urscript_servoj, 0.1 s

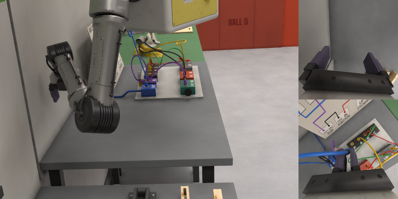R joints 93 86 -119 114 57 -37 38, 463 -471 295, 56 6 -83, 12 -99 0, 13. L joints -11 23 -10 134 31 -104 -32, 308 223 188, 13 -20 -97, -86 -51 -1, 94. Torso joints 545. Base. Camera -772 1081 665, 60 -72 -35, -78 -62 -6
servoj([1.6275, 1.4983, -2.0705, 1.9928, 0.9986, -0.6498, 0.6615]) # right
rq_move(220) # right
servoj([-0.1911, 0.4096, -0.1717, 2.3356, 0.5334, -1.8145, -0.5500]) # left
rq_move(0) # left
set_torso([0.545])
set_base([0.000, 0.000, 0.0000])

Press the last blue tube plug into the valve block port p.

rq_move(255) # right
set_base([0.000, 0.000, 0.0002])
